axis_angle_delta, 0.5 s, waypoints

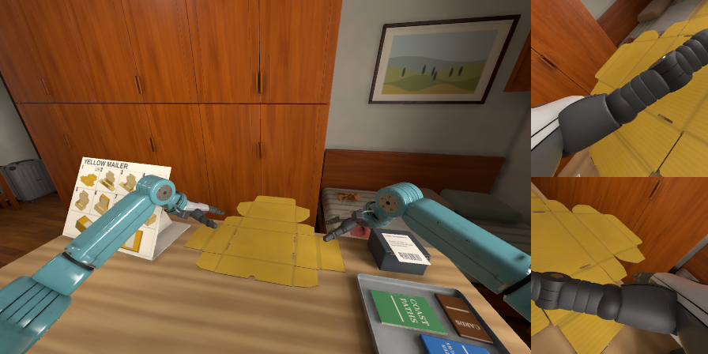R 678 -118 890, -17 14 -97, 94 32 -12, 96, tips 111 -12 64, 27 143 98, 4 153 102. L 653 327 886, -3 -3 -100, -97 25 3, 96, tips 122 0 33, 27 -144 96, 5 -153 102. Base. Head 12 22. Camera 206 19 1289, 91 19 -38, 20 -98 0

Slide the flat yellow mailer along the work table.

right position: 2.4 5.5 -2.6; rotation: -0.77 -0.14 -0.62 13.9; thumb: 0.8 0.6 -2.0; index: 0.0 0.1 -0.2
left position: 4.8 0.2 -2.4; rotation: 0.33 0.58 0.74 9.0; thumb: 0.0 -0.1 -0.1; index: 0.0 -0.2 -0.2
